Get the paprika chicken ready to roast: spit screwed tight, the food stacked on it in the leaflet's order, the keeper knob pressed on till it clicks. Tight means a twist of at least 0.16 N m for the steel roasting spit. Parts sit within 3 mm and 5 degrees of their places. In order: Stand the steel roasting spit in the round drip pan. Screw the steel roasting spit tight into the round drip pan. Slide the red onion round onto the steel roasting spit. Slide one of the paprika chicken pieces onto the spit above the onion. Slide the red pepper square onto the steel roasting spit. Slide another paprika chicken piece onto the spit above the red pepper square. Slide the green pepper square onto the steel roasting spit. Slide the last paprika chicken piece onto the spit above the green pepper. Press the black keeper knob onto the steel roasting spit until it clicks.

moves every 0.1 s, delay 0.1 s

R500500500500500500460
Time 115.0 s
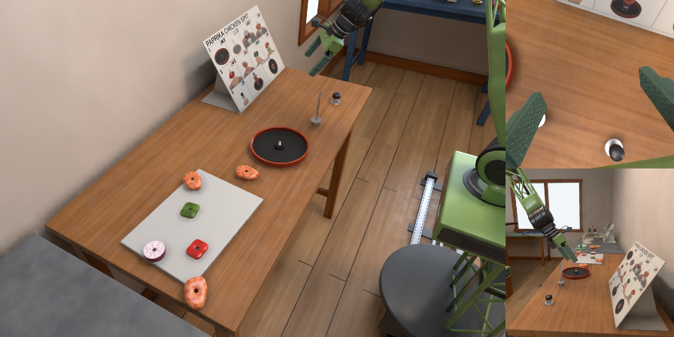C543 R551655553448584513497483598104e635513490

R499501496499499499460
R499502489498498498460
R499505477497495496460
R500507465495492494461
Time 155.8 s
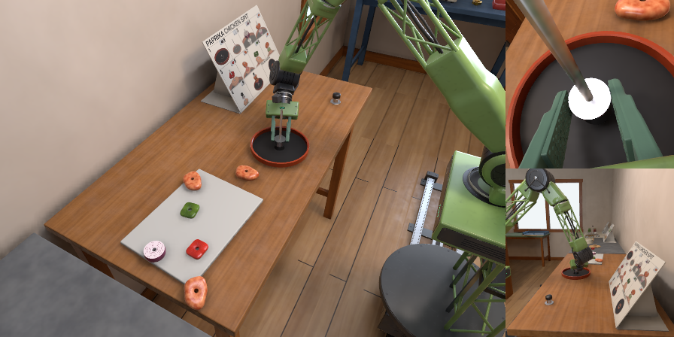C543 R522694486489561422401500513039e575554506

R498500501500516500500
R498500501500517500500
R498500501500517499500
R498500501500517499500
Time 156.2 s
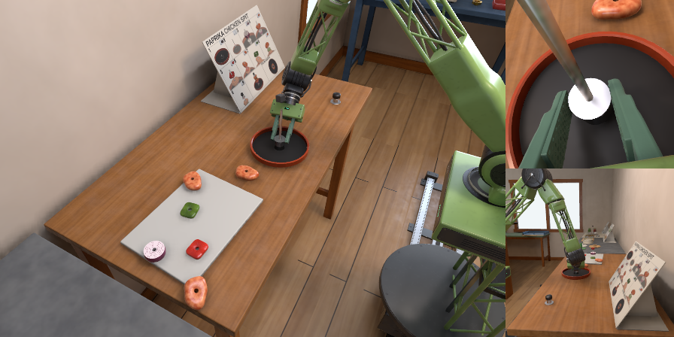C543 R521694486470561426407499537039e579551506

R498499501500517499500
R498499501500517499500
R499499501500517499500
R499499501499517499500
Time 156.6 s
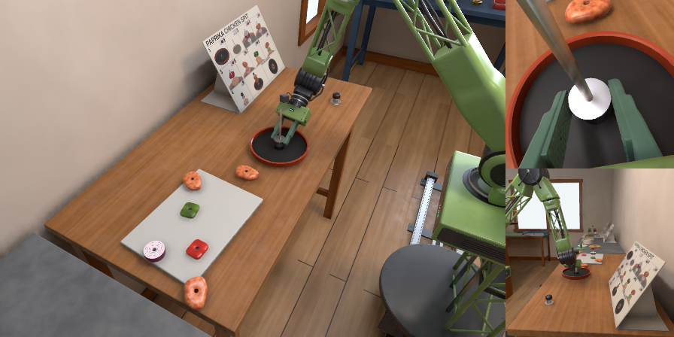C543 R520694486452561438420499560039e583547505

R499499501499517499500
R499499501499517499500
R499499502499517500500
R499499502500517500500
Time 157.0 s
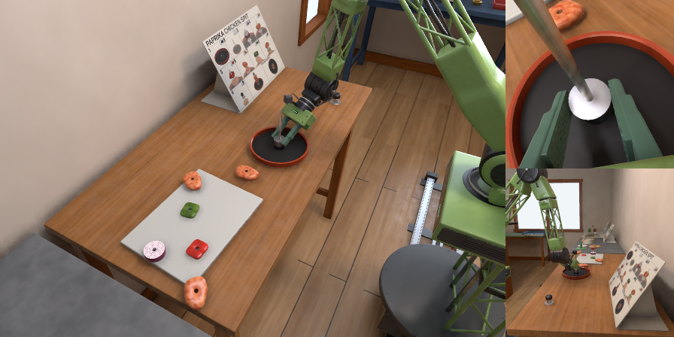C543 R519694487437561452439500579039e584544502

R500500502500518499500
R500500501499518499500
R500500501499518500500
R500500501499518500500
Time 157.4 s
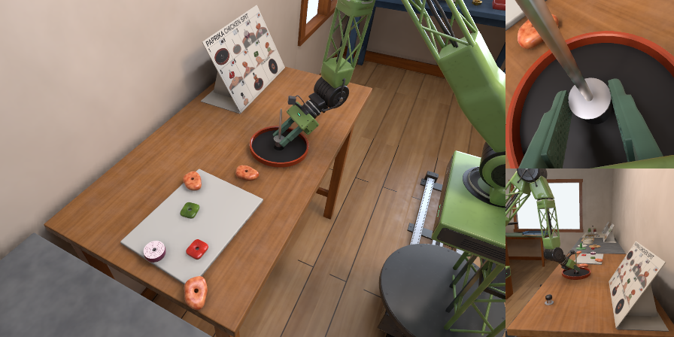C543 R519694488426561471463500593039e584542497

R500500502500517499500
R500500502500515499500
R500500501500511500500
R500500501500508500500
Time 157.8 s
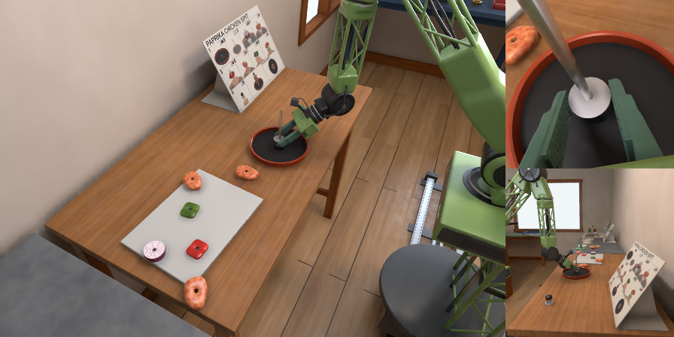C543 R519694489422561488484500599040e582541490

R500500500499506499500
R500500500499505500500
R500500500500505500500
R500500500500506500500
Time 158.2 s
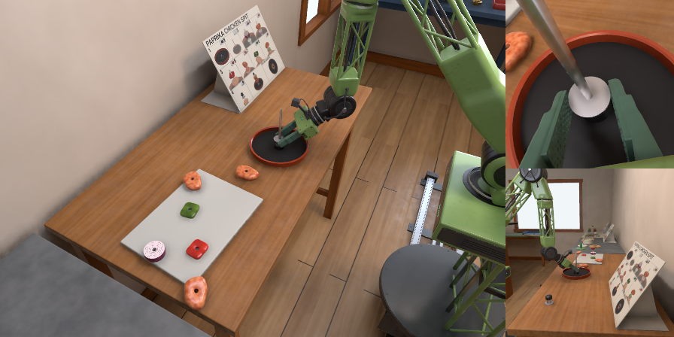C543 R519694489421561494492500600039e581540488

R499500500500506500500
hold
R500500500
hold
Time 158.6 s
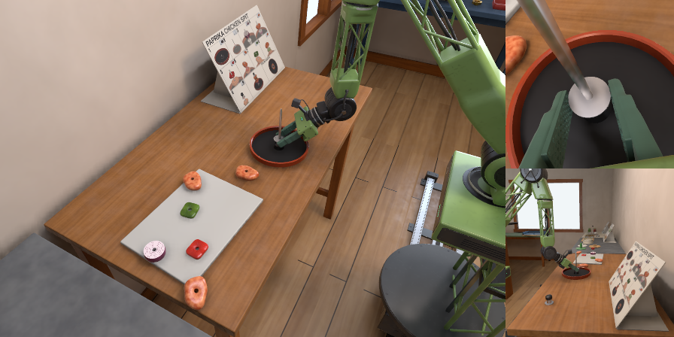C543 R519694489421561498498500600039e580540485

hold
R500499500500501500517
hold
hold
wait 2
